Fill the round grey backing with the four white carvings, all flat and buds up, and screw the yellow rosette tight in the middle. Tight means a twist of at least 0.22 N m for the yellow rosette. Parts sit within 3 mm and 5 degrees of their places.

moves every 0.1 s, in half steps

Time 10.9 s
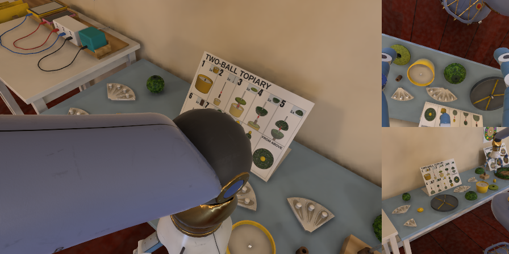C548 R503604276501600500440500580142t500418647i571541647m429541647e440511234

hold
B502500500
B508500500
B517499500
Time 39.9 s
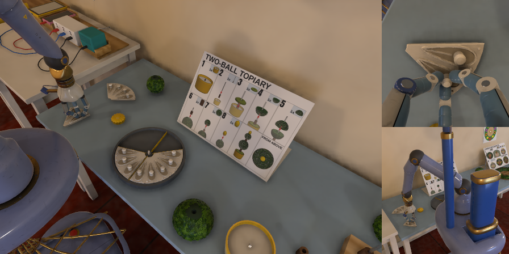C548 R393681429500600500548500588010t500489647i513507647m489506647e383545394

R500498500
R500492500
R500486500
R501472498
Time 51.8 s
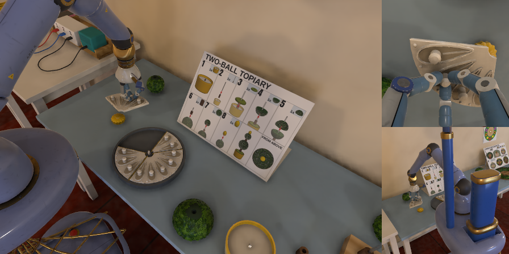C548 R448667438498600501401498488009t500487646i511506646m490506646e432547382

R553498390498454504500
R551498394497454503500
R550500395497456503500
R544500410499462502500e528484444
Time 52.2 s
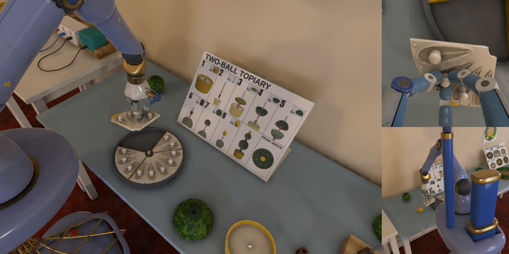C548 R459667415497600499411496455009t500487646i511506646m490506646e442541367

R536500422499468502500
R525500445497476501500
R517504464497484501500
R508510484
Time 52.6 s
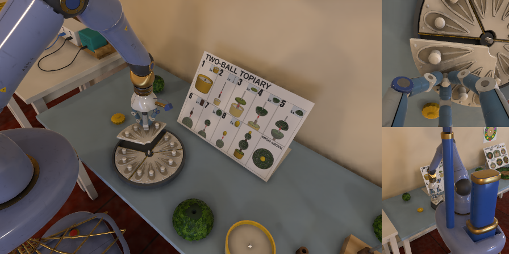C548 R465667403496600498421496439009t500487646i511506646m490506646e446540360

R503512495
R500508500
R500502500
hold
hold
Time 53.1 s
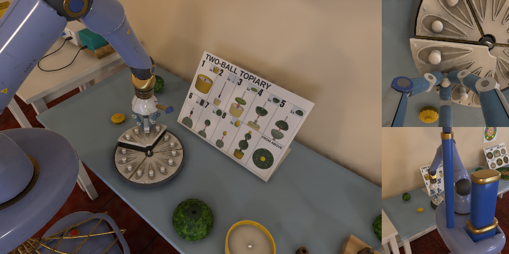C548 R466669402496600497421495439009t500487646i511506646m490506646e447541360

R497508503502498501500
R494518504504498500500
R495524502
R498524499
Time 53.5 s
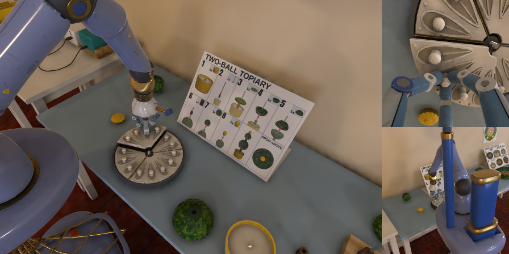C548 R465673402496600499422496438009t500487646i511506646m490506646e448543361

R500522500
R500516500
R500512500t500508496i491495495m509492494
R500510500
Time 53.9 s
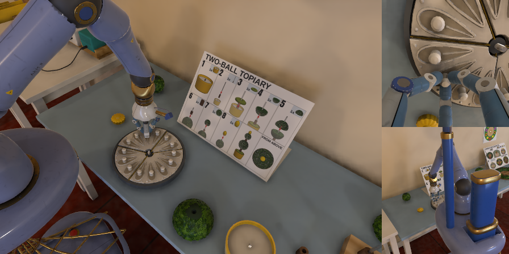C548 R465677402496600499422496438009t500487646i511506646m490506646e449545363

R500508500
R500506500t500506497i493496496m507494496
Rt500502499i498498499m502498499
R500500500t500499500i501500500m499500500
Rt500499500i501501500m499501500
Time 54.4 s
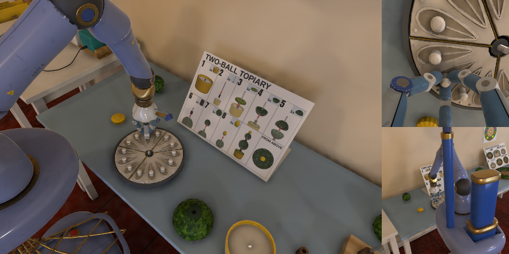C548 R465678402496600499422496438012t500486646i513507646m489506647e450546363

Rt500498500i502501500m498501500
Rt500497500i502501500m498501500
Rt500494500i505503500m494504500
Rt500491501i506503501m492504500
R500498500t500490501m494504500
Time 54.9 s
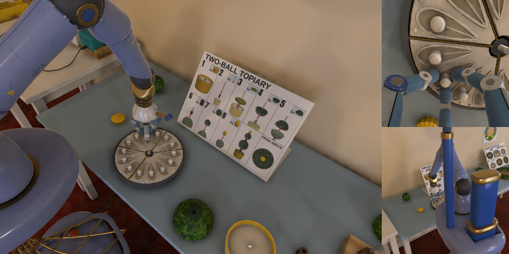C548 R465678402496600499422496438025t500479646i518510647m483510647e450546363

Rt500492501i503502500
R500492500t500494501
R498480499t500495500i502502500m498501500
R497464501t500494500i507504500m493504500
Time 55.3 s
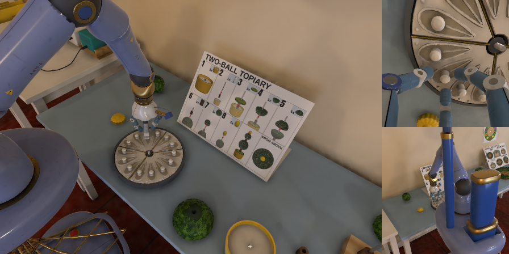C548 R465675402496600499422497438034t500471647i520512647m480512647e449545362

R494454504t500491500i511506500m489506500
R483462512t500488500i514508500m485508500
R467478524t500490500i513507500m487507500
R448490542499500497500
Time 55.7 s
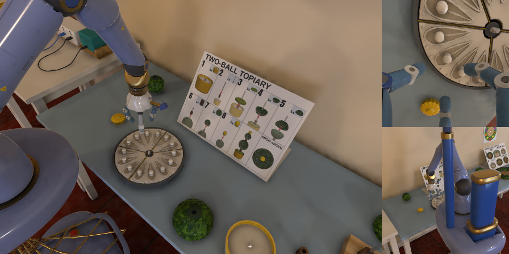C548 R459668406497600499422497438065t500459647i535520647m465520647e445540361

R431498554
R419500562502502496500t500499500
R415500566e444498556
R419500562501500498500e447500553
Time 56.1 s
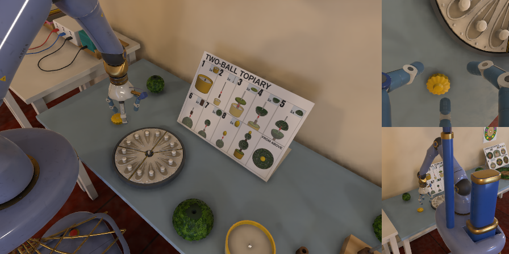C548 R442668420499600500421499439070t500457647i537521647m463521647e434539372

R435502551501500498500e459504541
R452512537501500498500e473510534
R469522523
R485526513
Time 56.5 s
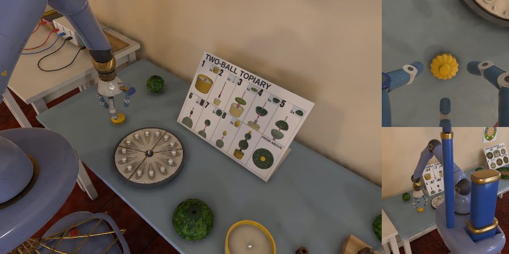C548 R432671426500600500421500439070t500457647i537521647m463521647e428541380

R496524505
R500514500
hold
hold
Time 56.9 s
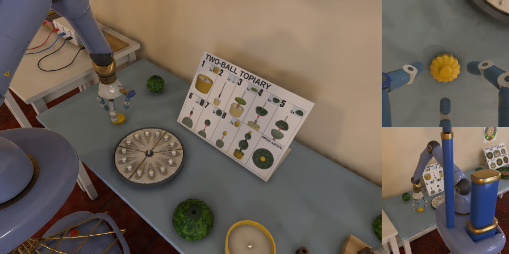C548 R432674427500600500421500439070t500457647i537521647m463521647e428543382

R499512497
R499524497
R499532497
R499534497t500503500i497499500m503499500
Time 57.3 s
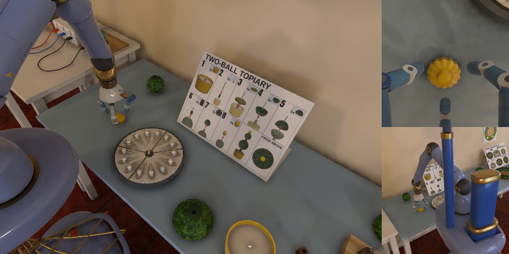C548 R432679426500600500421500439070t500457647i537521647m463521647e429546384

R500528500t500505500i495498500m505498500
R500518500t500505500
R500510500t500506500i496498500m505497500
R500506500t500506500i496497500m505497500
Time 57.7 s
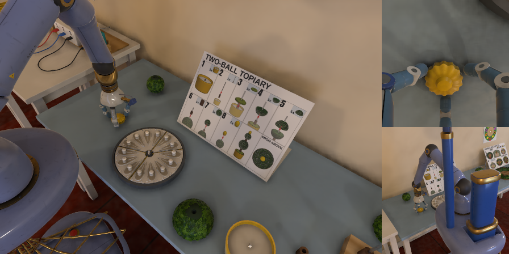C548 R432683426500600500421500438058t500464647i533519647m468519647e429549386

Rt500506500i496497500m505497500
Rt500506500i496497500m505497500
Rt500503500i496498500m505497500
R500498500t500504499i496498499m504497499
R500494500t500510496i488494496m512493495
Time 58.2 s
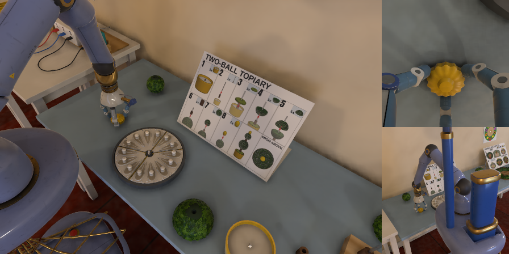C548 R432683426500600500421500439051t500468647i530517647m471517647e429549387

R500486500t500516494i481489492m519488491
R501474498t500518493i479488491m522487490
R501464498t500517494m521487491
R500464500
